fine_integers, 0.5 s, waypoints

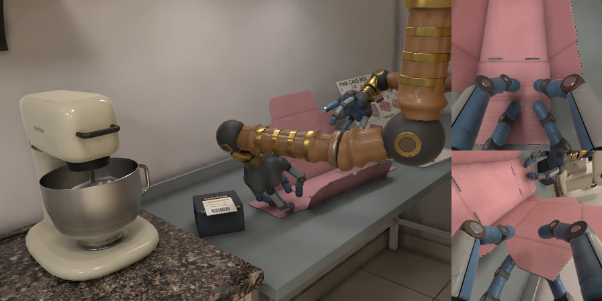R 575 -196 1006, 17 86 -48, 91 5 41, 60, tips 0 -40 179, 40 0 179, 0 40 179, -40 0 179. L 488 163 892, -7 -63 -77, -77 -46 45, 39, tips 0 29 179, 29 0 179, 0 -29 179, -29 0 179. Base. Camera -216 995 1351, 73 -63 -27, -67 -74 -8
57467,-19608,100568,-14215,-19127,-12724,5999,0,-3990,17876,3976,-10,17851,22,3969,17884,-3982,18,17901,48840,16323,89192,22263,-10782,2944,3901,0,2942,17892,2897,31,17913,-25,-2919,17880,-2922,-19,17873,0,0,0

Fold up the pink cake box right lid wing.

61473,-19989,99442,-16604,-16560,-11174,5973,0,-3977,17874,3932,-10,17859,109,3879,17881,-4021,-23,17865,48790,16379,88235,22238,-10726,2967,6206,0,2952,17892,2825,31,17908,-881,-5169,18484,-4925,-1325,18378,6,1,0
